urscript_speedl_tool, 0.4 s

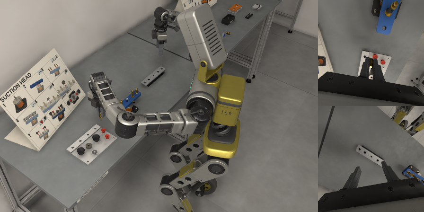R 56 1067 1563, 0 100 0, 19 0 -98, 60. L -215 1165 1153, -1 100 0, 82 0 -58, 11. Base. Camera 2118, 3 69 72, 100 -5 0

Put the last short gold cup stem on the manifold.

speedl(in_tool([0.000, 0.000, 0.000, 0.00, 0.00, 0.00]), a=5) # right
rq_move(116) # right
speedl(in_tool([0.197, 0.029, -0.006, 0.00, 0.00, 0.00]), a=5) # left
rq_move(255) # left
set_base([0.000, 0.000, 0.000])
